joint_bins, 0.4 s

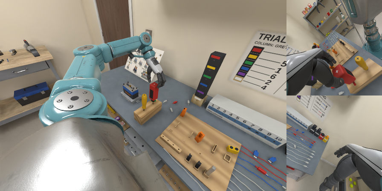R joints 117 93 -73 115 -88 92 -158, 369 -449 405, 0 0 -100, 100 0 0, 96, tips 15 -12 123, 21 106 124, 4 106 125. L joints 85 83 -77 76 125 -88 -82, 394 496 235, 0 0 -100, -25 97 0, 55, tips 15 -12 124, 21 -82 126, 5 -82 125. Torso joints 378. Base. Head 61 40. Camera 87 74 584, 37 67 -65, 87 -49 0

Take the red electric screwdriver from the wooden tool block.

128 128 128 128 128 128 128 255 128 128 128 128 128 128 128 128 128 110 127 121 127 133 148 113 148 128 128 128 128 128 128 128 128 128 128 128 128 128 128 128
